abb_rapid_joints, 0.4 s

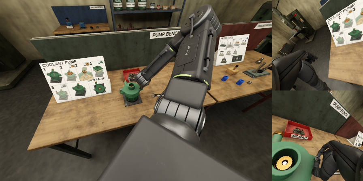R joints -12 118 -32 134 37 -65 155, 336 -488 118, 18 -4 -98, 16 -98 7, 6, tips 13 26 90, 16 50 92, 5 38 53, -8 36 47, -18 35 42. L joints 104 37 -91 105 68 -81 69, 560 101 305, 0 0 -100, -100 0 0, 81, tips 13 10 103, 18 -89 104, 3 -90 105, -11 -90 102, -24 -88 86. Torso joints 749. Base. Head -56 48. Camera 99 -68 598, 38 -56 -74, -83 -56 0
T_ROB_R: MoveAbsJ [-12.1,118.4,-31.9,133.8,37.1,-64.9,154.9], vmax, fine, tool0;
T_ROB_R: g_MoveTo 5.5;
T_ROB_R: Set_thumb [13.2,25.7,90.0];
T_ROB_R: Set_index [15.9,49.9,91.8];
T_ROB_R: Set_middle [5.1,37.7,52.9];
T_ROB_R: Set_ring [-8.5,35.7,47.1];
T_ROB_R: Set_little [-18.3,35.4,42.5];
T_ROB_L: MoveAbsJ [104.1,37.3,-90.7,104.6,68.4,-80.7,69.2], vmax, fine, tool0;
T_ROB_L: g_MoveTo 80.6;
T_ROB_L: Set_thumb [12.6,10.3,103.3];
T_ROB_L: Set_index [17.7,-89.1,104.2];
T_ROB_L: Set_middle [3.3,-89.6,105.2];
T_ROB_L: Set_ring [-10.6,-90.1,102.1];
T_ROB_L: Set_little [-23.7,-87.9,85.7];
Set_torso [749.4];
Set_base [0.0,0.0,0.0];
Set_head [-55.6,47.6];

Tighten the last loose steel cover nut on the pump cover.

T_ROB_R: MoveAbsJ [-11.9,118.7,-32.6,134.2,36.2,-64.4,154.6], vmax, fine, tool0;
T_ROB_R: g_MoveTo 8.5;
T_ROB_R: Set_thumb [13.2,23.0,90.1];
T_ROB_R: Set_index [16.0,51.3,92.0];
T_ROB_R: Set_middle [5.1,37.0,53.5];
T_ROB_R: Set_ring [-8.6,35.9,47.0];
T_ROB_R: Set_little [-18.0,35.4,42.3];
T_ROB_L: MoveAbsJ [104.1,37.4,-90.7,104.7,68.4,-80.7,69.2], vmax, fine, tool0;
Set_base [-0.1,0.0,0.0];
Set_head [-55.5,47.5];
